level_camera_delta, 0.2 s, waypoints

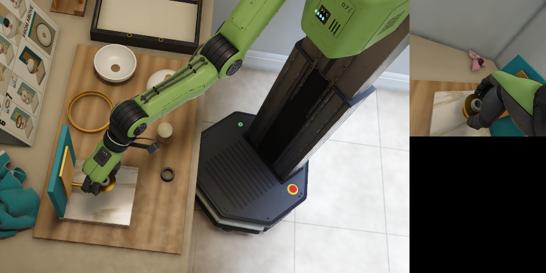R -77 1217 408, 0 100 0, -67 0 -74, 50, tips 15 13 125, 24 78 126, 7 78 125, -10 42 56. Base. Camera 1357, 14 90 41, 99 -15 0

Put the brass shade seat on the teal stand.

R500506500500500500485t501520497i499490499m500490498r500500500 B500500500
